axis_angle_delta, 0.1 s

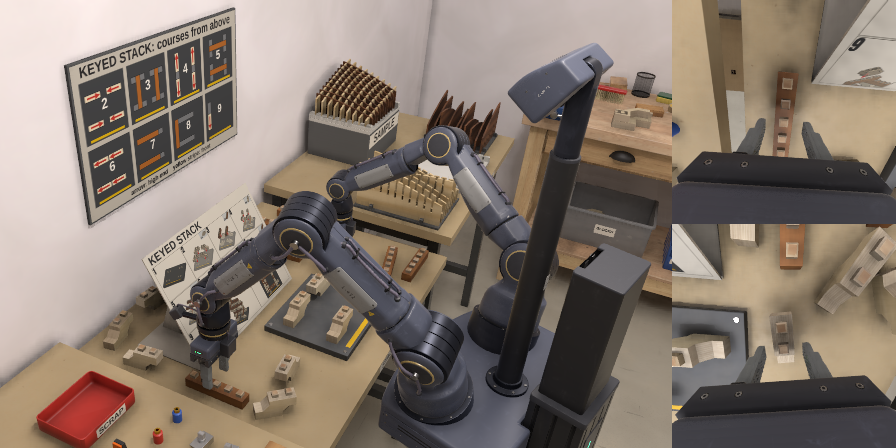R 592 -160 57, 0 0 -100, 43 -90 0, 52. L 464 384 57, 0 0 -100, 28 -96 0, 52. Base. Camera -399 1062 1105, 54 -66 -52, -75 -66 6

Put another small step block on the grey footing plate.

right position: 0.0 0.0 -0.6
left position: 0.0 0.0 0.0
